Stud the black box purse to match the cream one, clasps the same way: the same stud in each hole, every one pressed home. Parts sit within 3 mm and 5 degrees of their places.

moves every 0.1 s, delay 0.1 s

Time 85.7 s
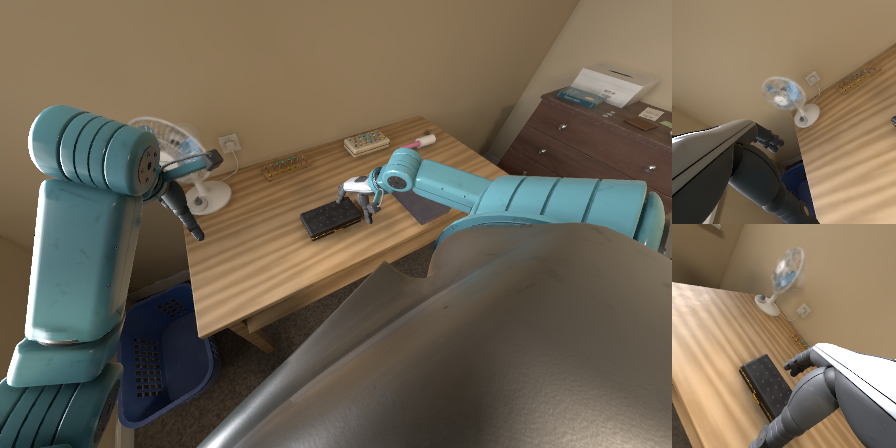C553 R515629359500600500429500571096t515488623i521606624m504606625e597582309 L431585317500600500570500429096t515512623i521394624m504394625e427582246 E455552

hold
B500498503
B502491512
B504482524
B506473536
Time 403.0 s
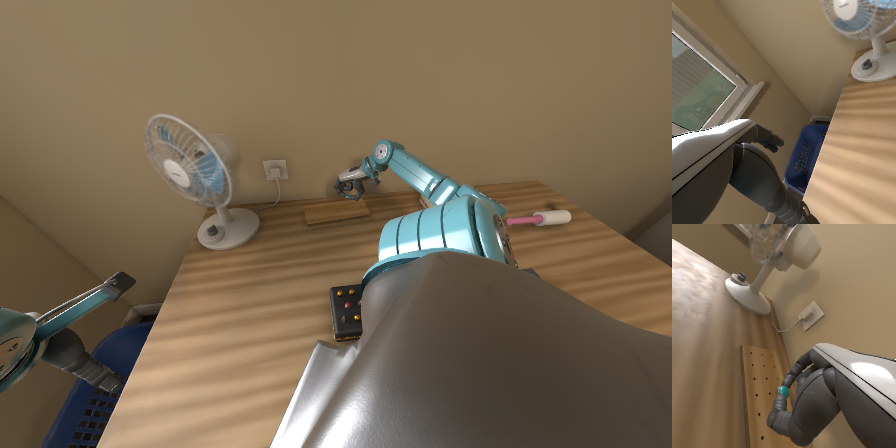C542 R510614408495600503411494546005t518532606i518560608m507545563e568572335 L416583272500600500593500463096t515512623i521394624m504394625e415564200 E432542

R508502453499481500500
R508502453499481500500e517505477
R508501452499481500500
R507500452499480500500
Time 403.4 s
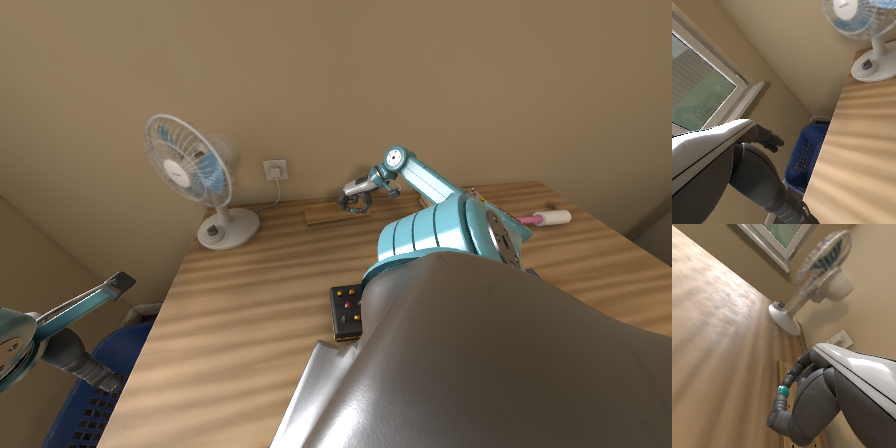C542 R514615388494600502402494520005t518532606i518560608m507545563e576575325 L416583272500600500593500463096t515512623i521394624m504394625e415564200 E432542

R507501453499480500500
R507503452499481500500
R508503451499481500500
R508501451498480501500
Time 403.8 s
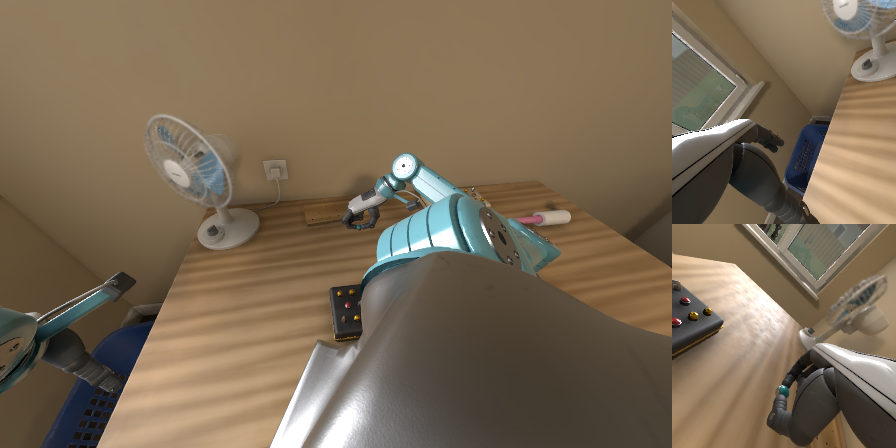C542 R517615368495600501400495493005t518532606i518560608m507545563e582577315 L416584272500600500593500463096t515512623i521394624m504394625e415564200 E432542

R508502451498480501500
R507504451499481500500
R507506453499481500500
R507507458499481500500e508496483
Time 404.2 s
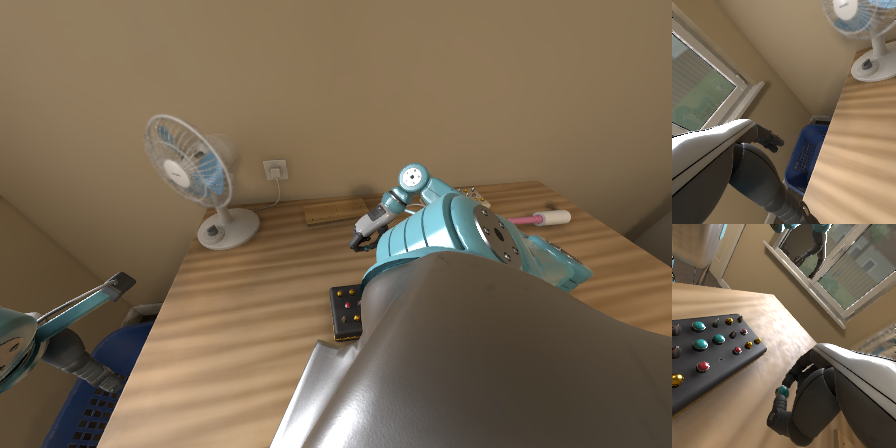C542 R520615348494600499406494466005t518532606i518560608m507545563e587577305 L416584272500600500593500463096t515512623i521394624m504394625e415564200 E432542

R507509465499481500500e506495489
R505511471499481500500
R504511476499483500500
R503509482499486500500
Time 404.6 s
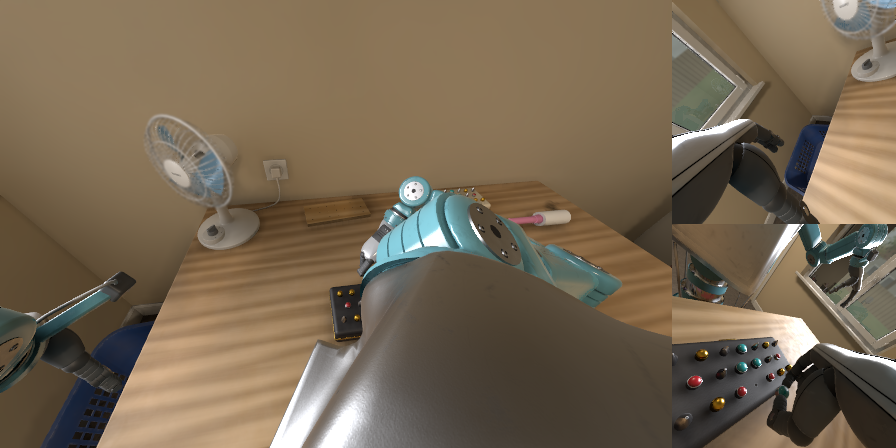C542 R523619333495600497419495441005t518532606i518560608m507545563e589576299 L416583272500600500593500463096t515512623i521394624m504394625e415564200 E432542

R502506489499491500500
hold
R500501499
hold
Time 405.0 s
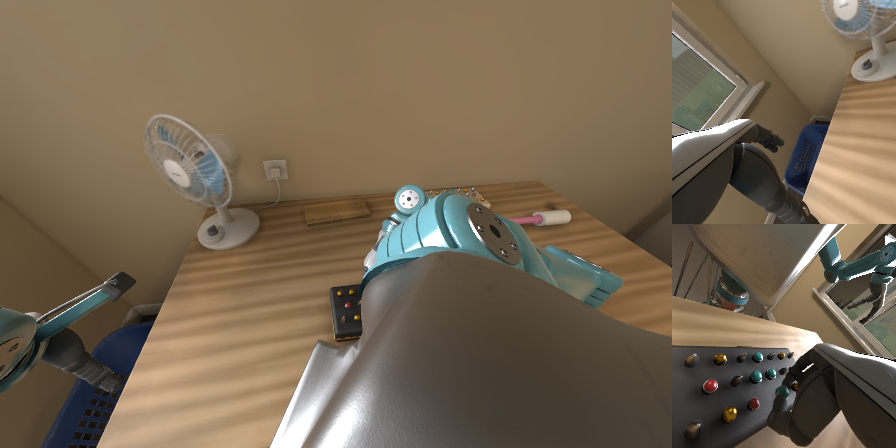C542 R524622327496600496428494431005t518532606i518560608m507545563e590575299 L416583272500600500593500463096t515512623i521394624m504394625e415564200 E432542

hold
R500503499
R500506498
R499508498
R499507499
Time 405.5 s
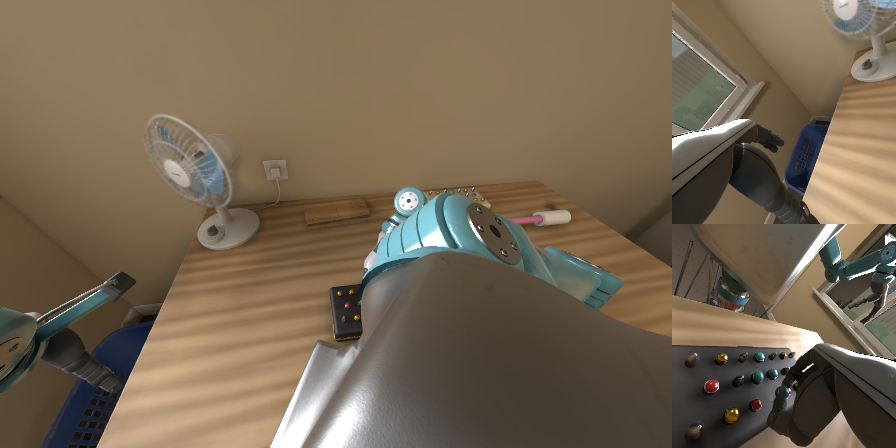C542 R524623327496600496428494431005t518532606i518560608m507545563e590576298 L416583272500600500593500463096t515512623i521394624m504394625e415564200 E432542

R500504499
R500502499
hold
R500501500
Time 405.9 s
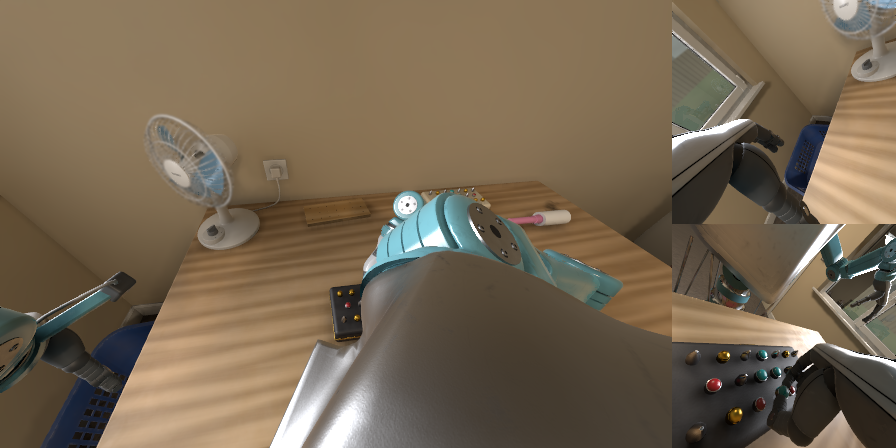C542 R524625326496600496428494431005t518532606i518560608m507545563e589576297 L416583272500600500593500463096t515512623i521394624m504394625e415564200 E432542

hold
hold
hold
R500501500
R500502501
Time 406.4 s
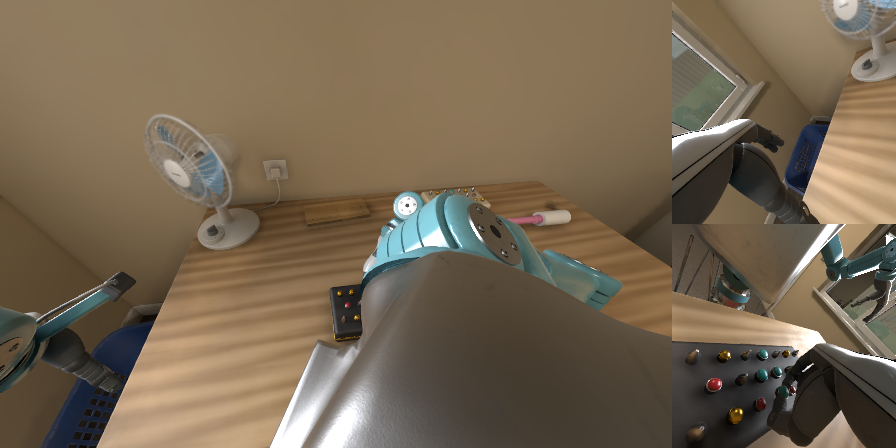C542 R524625326496600496428494431005t518532606i518560608m507545563e589577297 L416583272500600500593500463096t515512623i521394624m504394625e415564200 E432542

R500503501
R500504500
R500503500
hold
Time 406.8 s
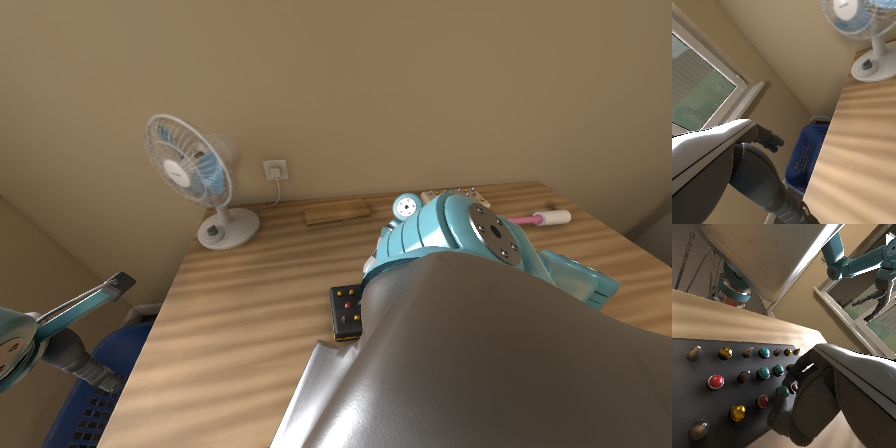C542 R524627327496600496428494431005t518532606i518560608m507545563e589577297 L416583272500600500593500463096t515512623i521394624m504394625e415564200 E432542

hold
R499504499
R499507499
hold
